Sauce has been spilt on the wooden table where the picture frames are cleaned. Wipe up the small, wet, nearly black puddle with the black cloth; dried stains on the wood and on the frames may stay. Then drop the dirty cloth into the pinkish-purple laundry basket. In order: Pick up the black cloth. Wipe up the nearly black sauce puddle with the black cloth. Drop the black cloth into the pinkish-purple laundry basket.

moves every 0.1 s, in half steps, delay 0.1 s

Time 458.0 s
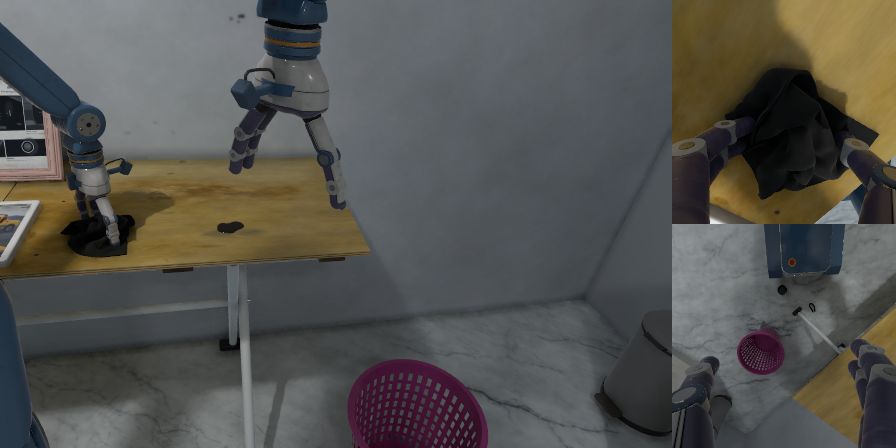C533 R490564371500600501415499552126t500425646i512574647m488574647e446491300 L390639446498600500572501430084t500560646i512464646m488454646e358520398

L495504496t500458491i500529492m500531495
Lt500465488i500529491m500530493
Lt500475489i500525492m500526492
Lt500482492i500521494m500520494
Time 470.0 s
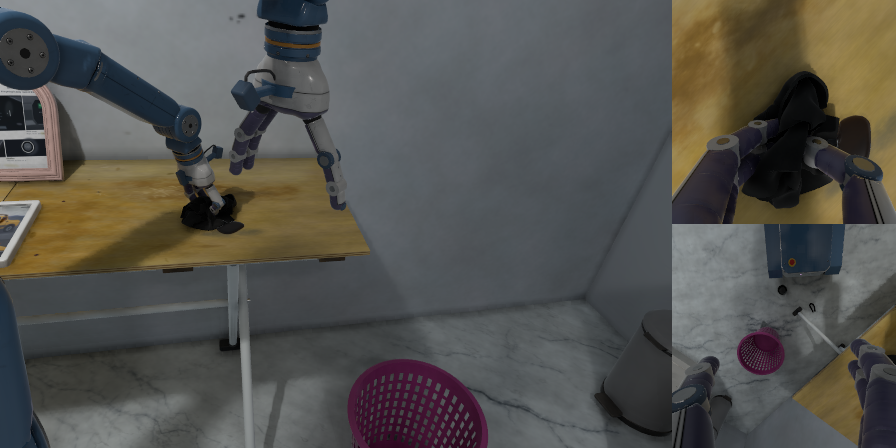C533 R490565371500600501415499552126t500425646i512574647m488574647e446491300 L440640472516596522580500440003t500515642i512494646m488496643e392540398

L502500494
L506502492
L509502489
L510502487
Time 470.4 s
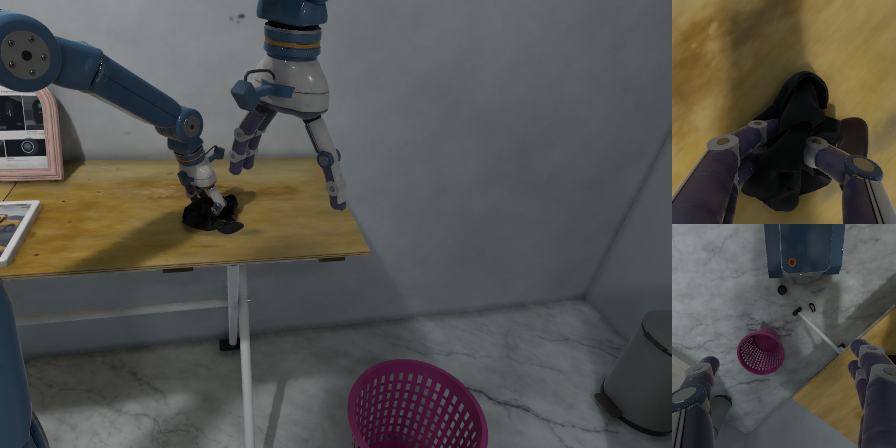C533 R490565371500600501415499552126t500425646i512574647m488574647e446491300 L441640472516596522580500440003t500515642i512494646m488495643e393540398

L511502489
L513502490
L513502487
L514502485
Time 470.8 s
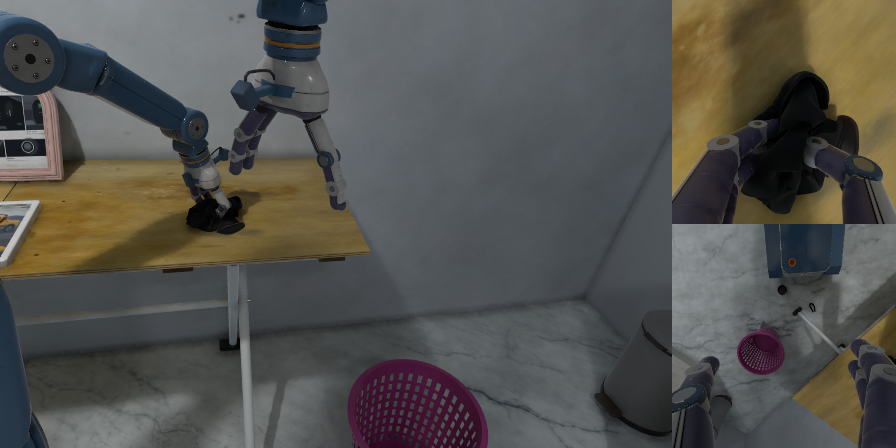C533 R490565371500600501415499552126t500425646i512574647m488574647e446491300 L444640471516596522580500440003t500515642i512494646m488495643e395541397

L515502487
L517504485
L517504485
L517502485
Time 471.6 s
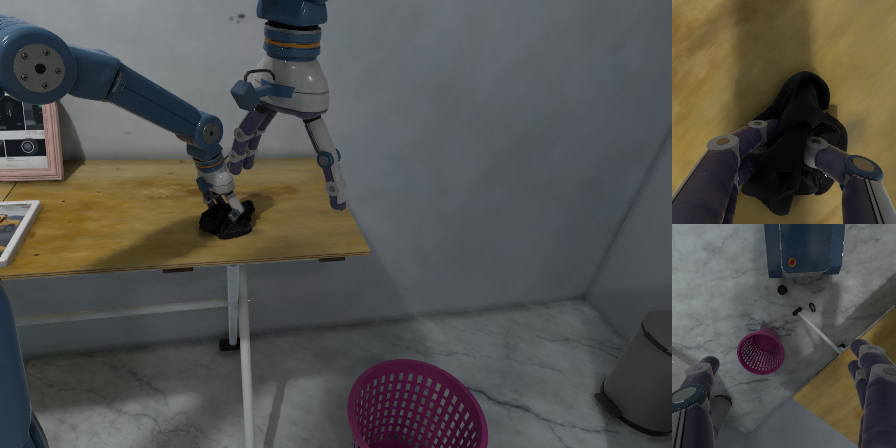C533 R490565371500600501415499552126t500425646i512574647m488574647e446491300 L452640467516596522580500441003t500515642i512494646m488496642e400542394

L518504484
L519504482
L519504482
L518504481
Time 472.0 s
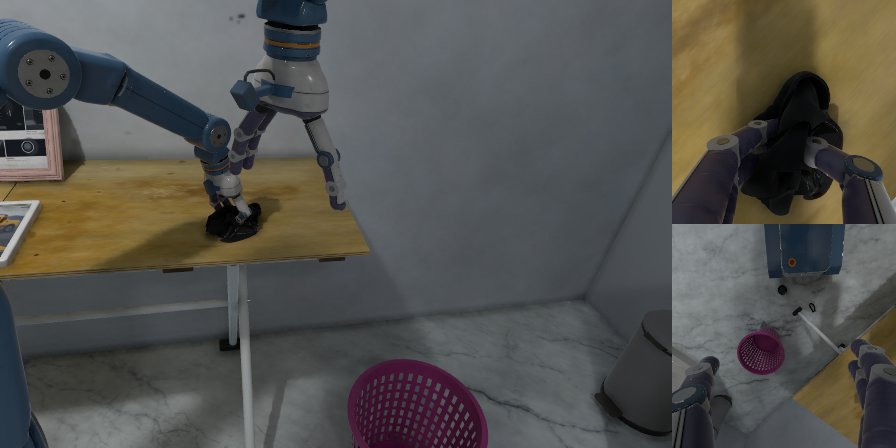C533 R490565371500600501415499552126t500425646i512574647m488574647e446491300 L456640465516596522580500441003t500515642i512494646m488496642e402543393

L518504481
L518502481
L516504482
L516504482
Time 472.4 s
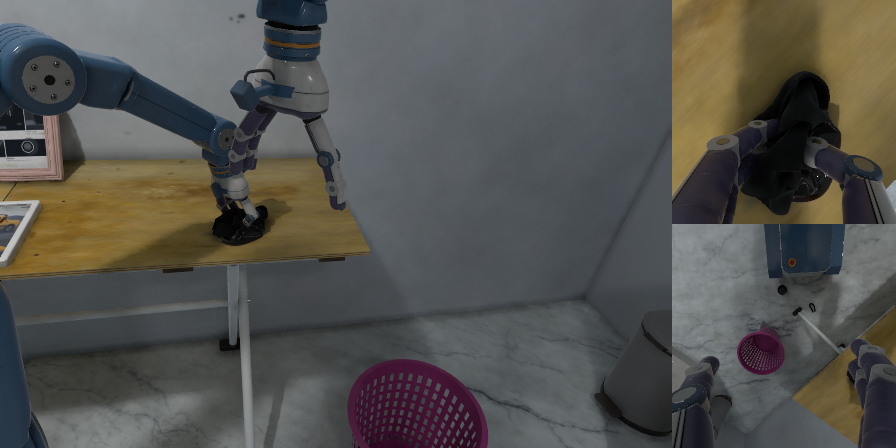C533 R490565371500600501415499552126t500425646i512574647m488574647e446491300 L461640462516596522580500441003t500515642i512494646m488496642e405544391

L516504482
L516504482
L515504481
L515504481
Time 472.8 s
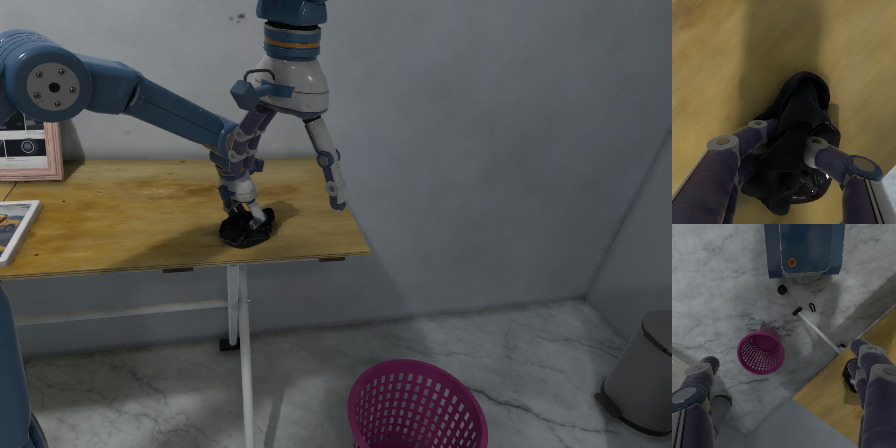C533 R490565371500600501415499552126t500425646i512574647m488574647e446491300 L465640460516596522580500441003t500515642i512494646m488496642e407546390

L514504483
L512504481
L511504483
L509504482
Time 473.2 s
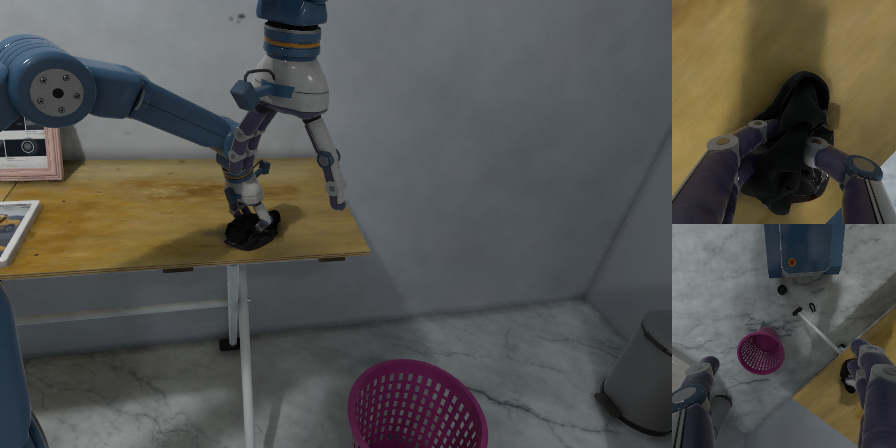C533 R490565371500600501415499552126t500425646i512574647m488574647e446491300 L468640458516596522581500441003t500515642i512494646m488496642e408547388

L509504482497502500500
L506504482
L504506482
L502506484500500500500
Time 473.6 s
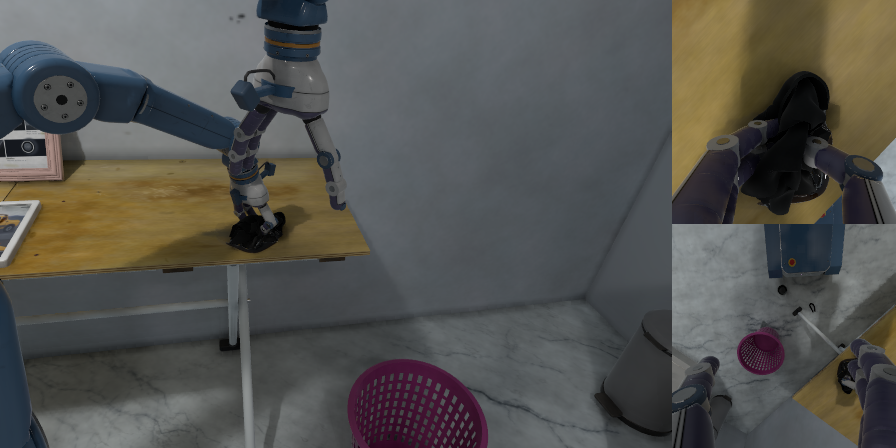C533 R490565371500600501415499552126t500425646i512574647m488574647e446491300 L471640456516597521580500440003t500515642i512494646m488496642e410548387

hold
hold
hold
hold
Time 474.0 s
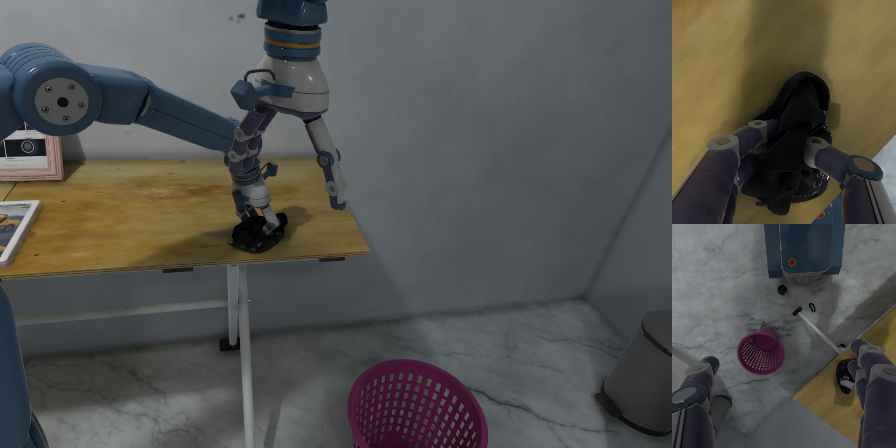C533 R490565371500600501415499552126t500425646i512574647m488574647e446491300 L472640456516596522580500440003t500515642i512494646m488496642e410549387

L493506487
hold
hold
hold
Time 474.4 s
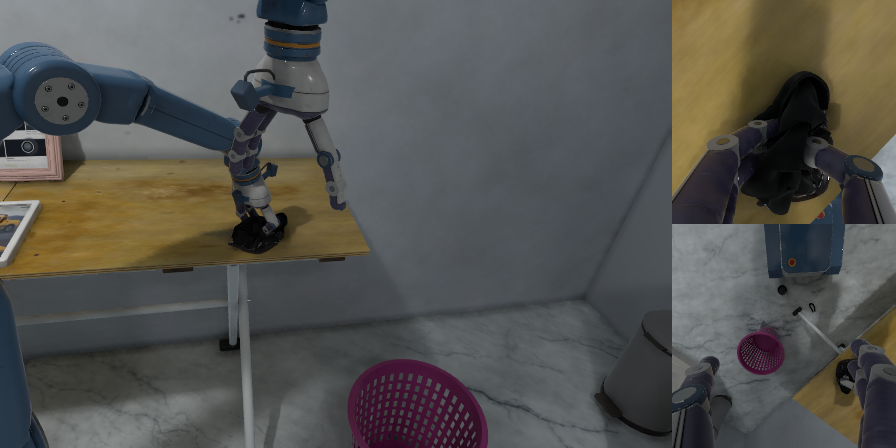C533 R490565371500600501415499552126t500425646i512574647m488574647e446491300 L472640456516596522580500440003t500515642i512494646m488496642e410549387

hold
hold
hold
hold
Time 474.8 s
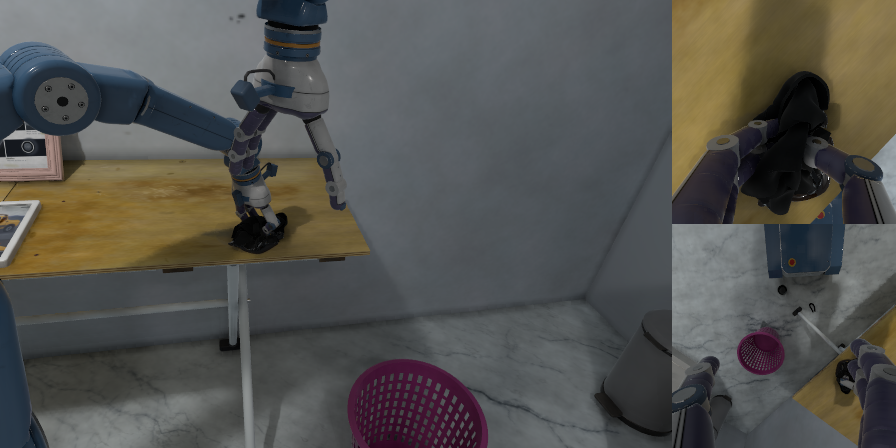C533 R490565371500600501415499552126t500425646i512574647m488574647e446491300 L472640456516596522580500440003t500515642i512494646m488496642e410549387

hold
hold
hold
hold
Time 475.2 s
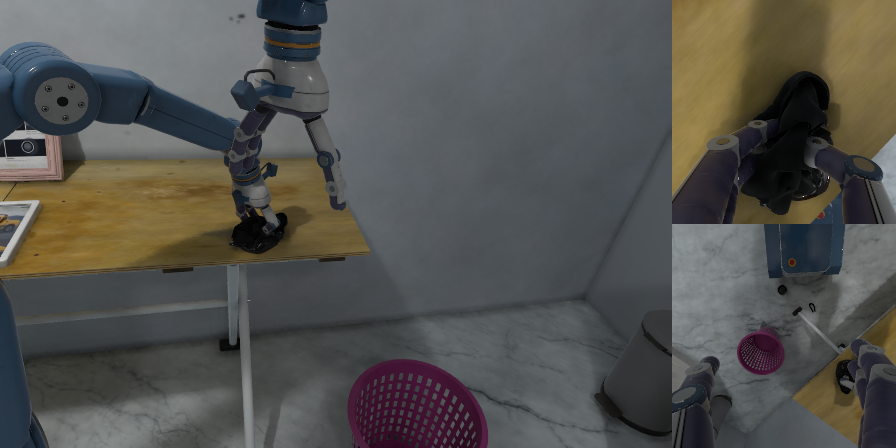C533 R490565371500600501415499552126t500425646i512574647m488574647e446491300 L472640456516596522580500440003t500515642i512494646m488496642e410549387

hold
hold
hold
hold
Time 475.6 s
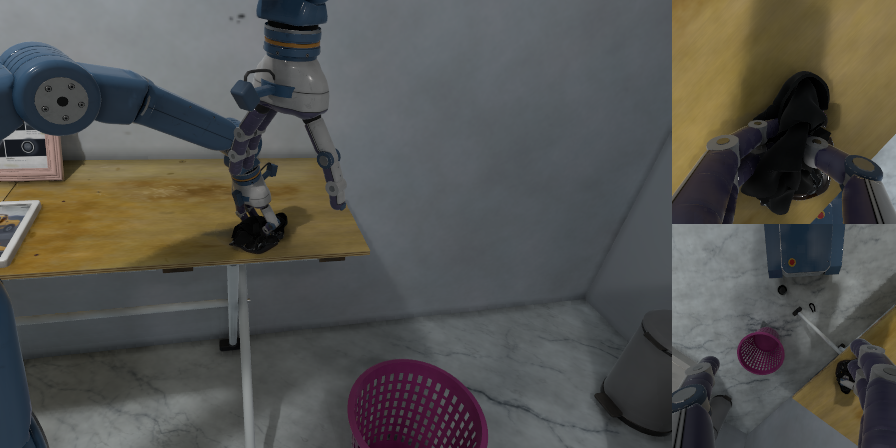C533 R490565371500600501415499552126t500425646i512574647m488574647e446491300 L472640456516596522580500440003t500515642i512494646m488496642e410549387

hold
hold
hold
hold
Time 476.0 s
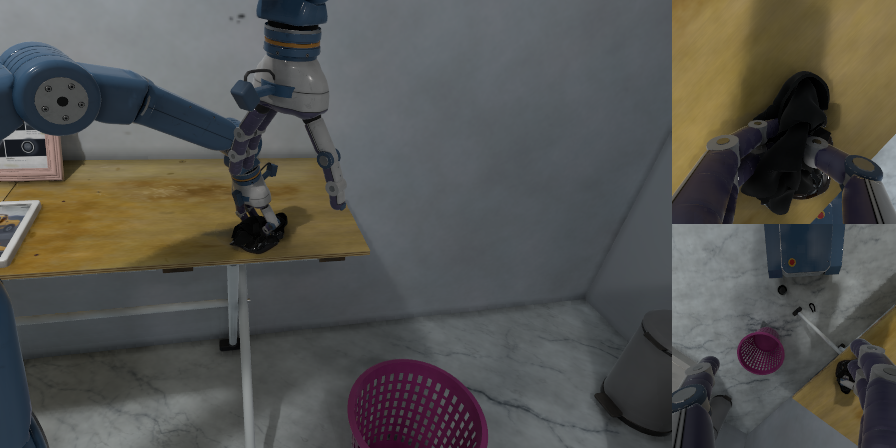C533 R490565371500600501415499552126t500425646i512574647m488574647e446491300 L472640456516596522580500440003t500515642i512494646m488496642e410549387

hold
hold
hold
hold
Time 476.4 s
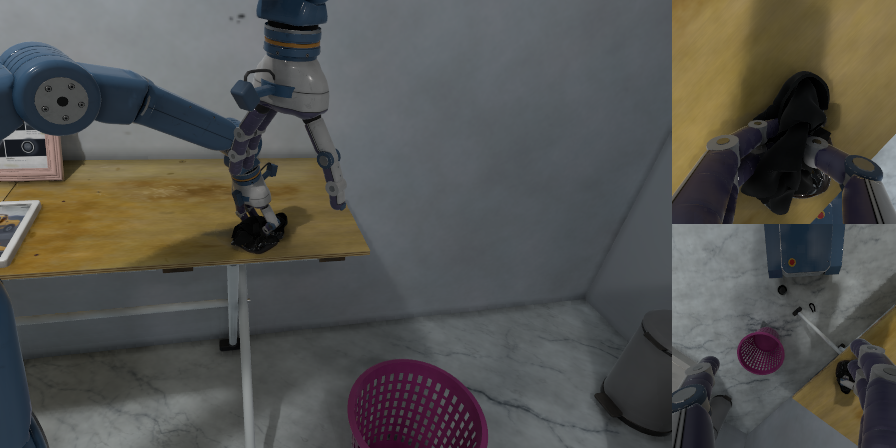C533 R490565371500600501415499552126t500425646i512574647m488574647e446491300 L472640456516596522580500440003t500515642i512494646m488496642e410549387

hold
hold
hold
hold
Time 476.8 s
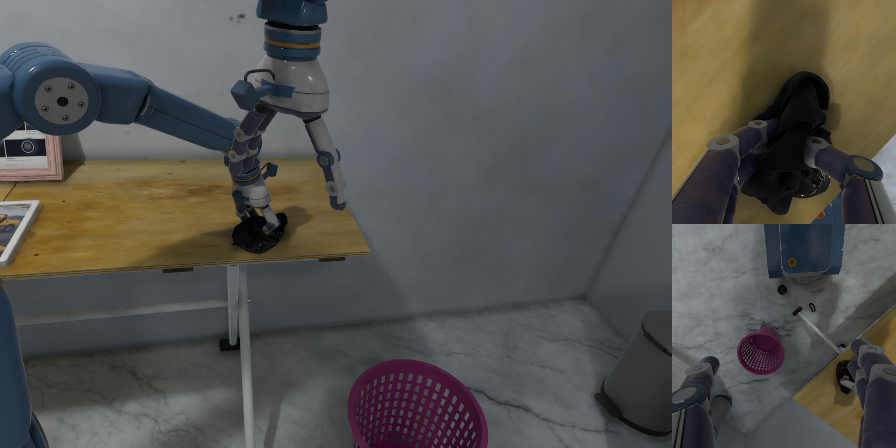C533 R490565371500600501415499552126t500425646i512574647m488574647e446491300 L472640456516596522580500440003t500515642i512494646m488496642e410549387

hold
hold
hold
hold
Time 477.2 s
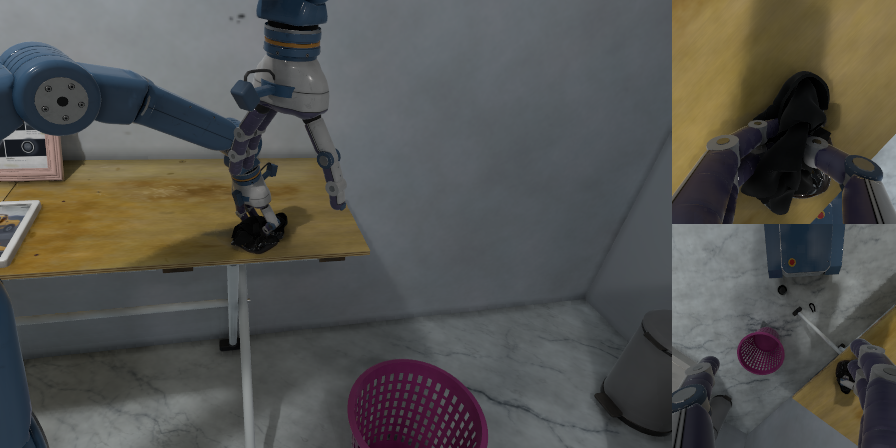C533 R490565371500600501415499552126t500425646i512574647m488574647e446491300 L472640456516596522580500440003t500515642i512494646m488496642e410549387

hold
hold
hold
hold
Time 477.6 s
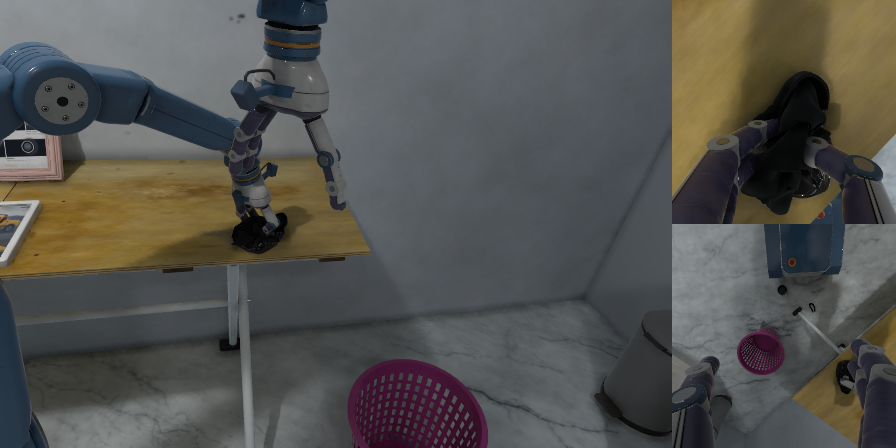C533 R490565371500600501415499552126t500425646i512574647m488574647e446491300 L472640456516596522580500440003t500515642i512494646m488496642e410549387

hold
hold
hold
hold
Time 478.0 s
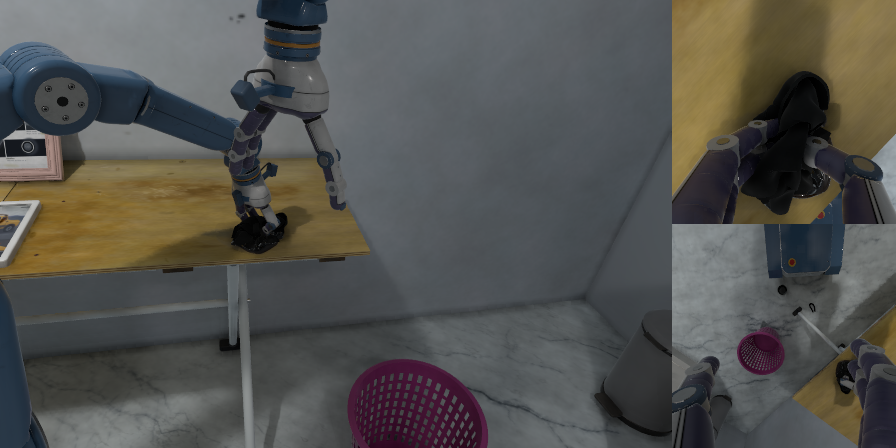C533 R490565371500600501415499552126t500425646i512574647m488574647e446491300 L472640456516596522580500440003t500515642i512494646m488496642e410549387

hold
hold
hold
hold
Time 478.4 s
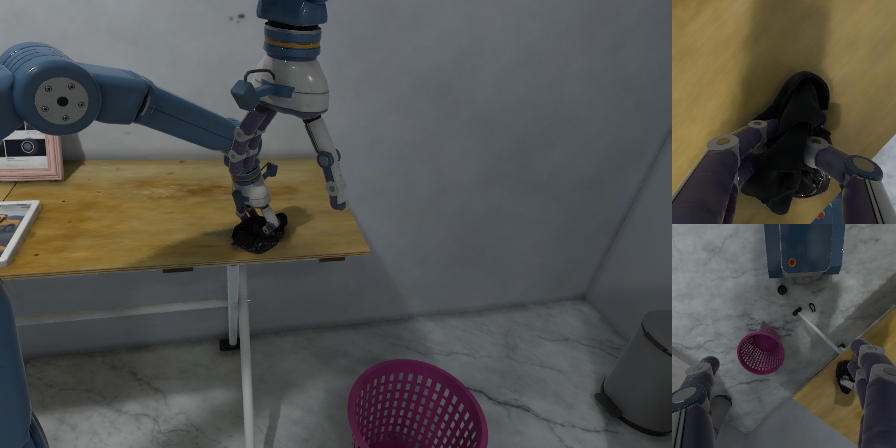C533 R490565371500600501415499552126t500425646i512574647m488574647e446491300 L472640456516596522580500440003t500515642i512494646m488496642e410549387

hold
hold
hold
hold
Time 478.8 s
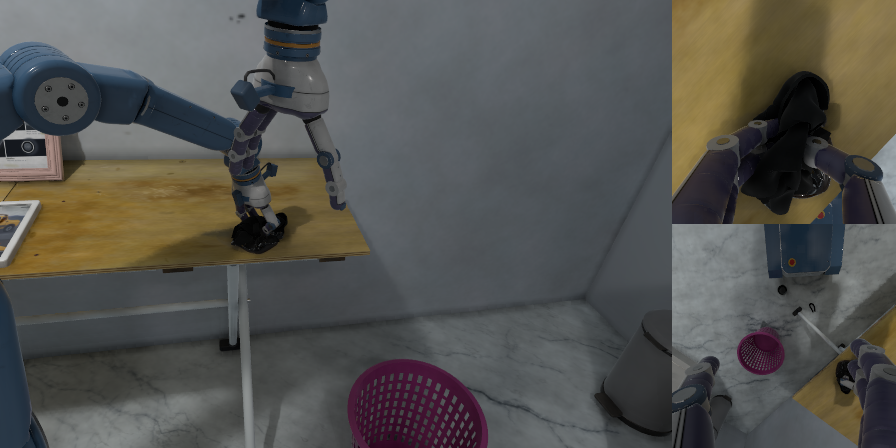C533 R490565371500600501415499552126t500425646i512574647m488574647e446491300 L472640456516596522580500440003t500515642i512494646m488496642e410549387

hold
hold
hold
hold
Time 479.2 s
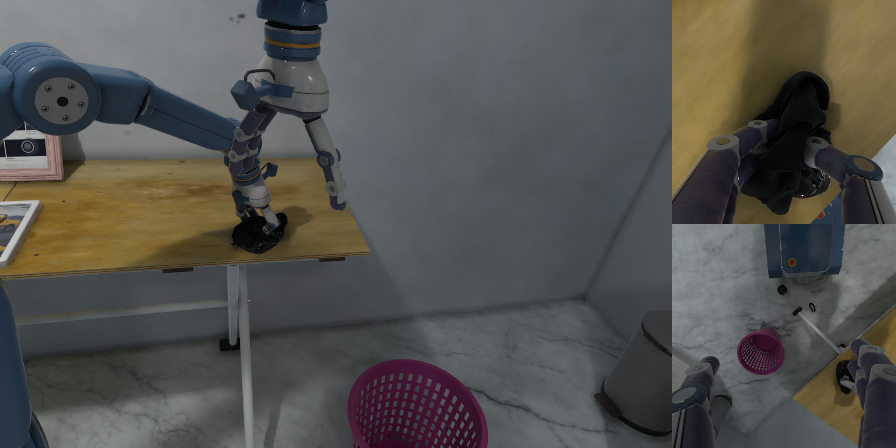C533 R490565371500600501415499552126t500425646i512574647m488574647e446491300 L472640456516596522580500440003t500515642i512494646m488496642e410549387

hold
hold
hold
hold
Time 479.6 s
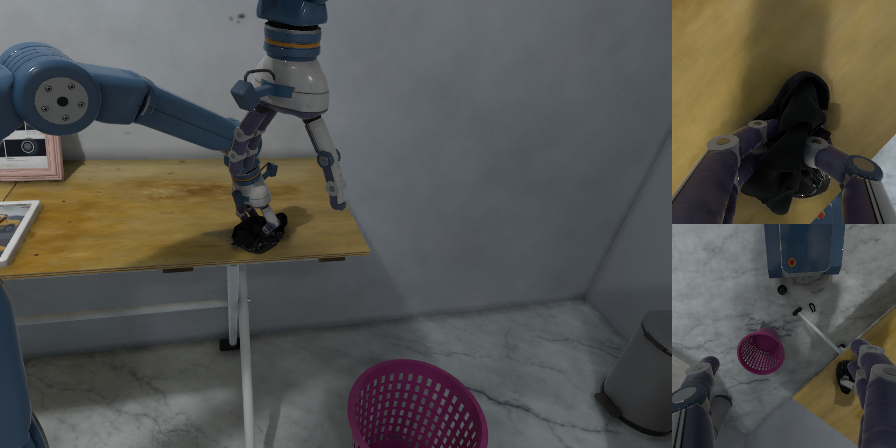C533 R490565371500600501415499552126t500425646i512574647m488574647e446491300 L472640456516596522580500440003t500515642i512494646m488496642e410549387

hold
hold
hold
hold
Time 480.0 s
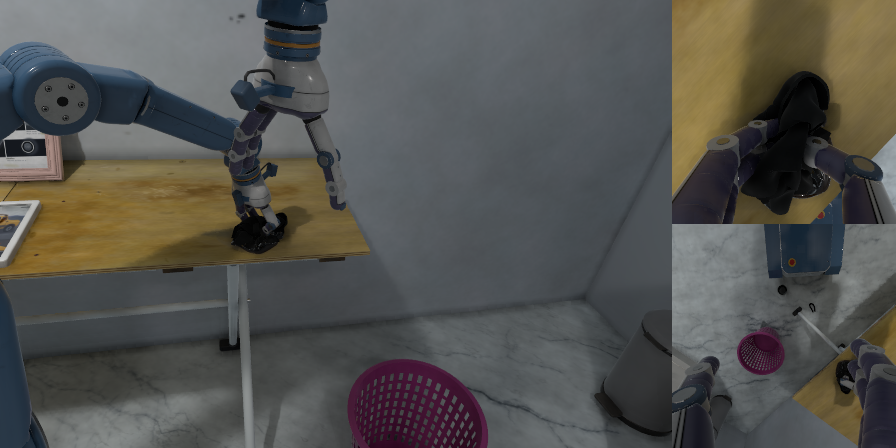C533 R490565371500600501415499552126t500425646i512574647m488574647e446491300 L472640456516596522580500440003t500515642i512494646m488496642e410549387

hold
hold
hold
hold
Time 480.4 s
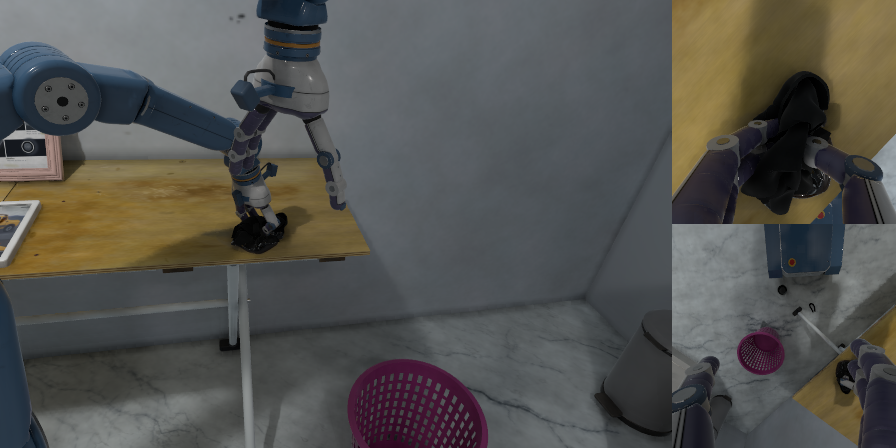C533 R490565371500600501415499552126t500425646i512574647m488574647e446491300 L472640456516596522580500440003t500515642i512494646m488496642e410549387

hold
hold
hold
hold
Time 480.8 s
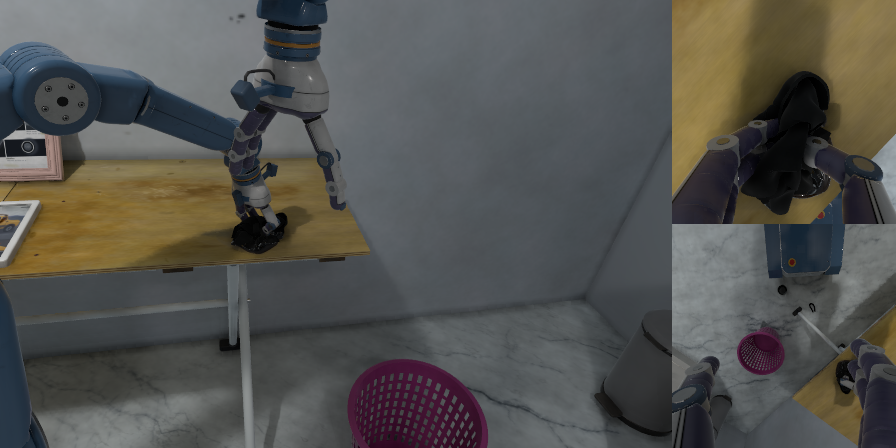C533 R490565371500600501415499552126t500425646i512574647m488574647e446491300 L472640456516596522580500440003t500515642i512494646m488496642e410549387

hold
hold
hold
hold
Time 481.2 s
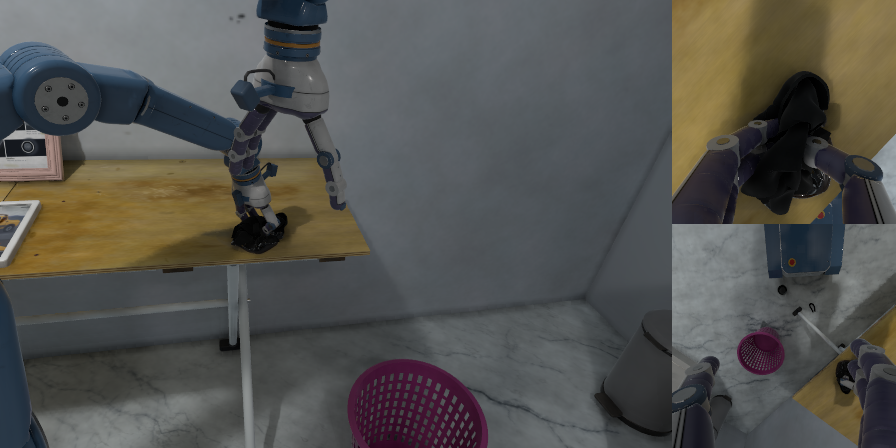C533 R490565371500600501415499552126t500425646i512574647m488574647e446491300 L472640456516596522580500440003t500515642i512494646m488496642e410549387

hold
hold
hold
hold
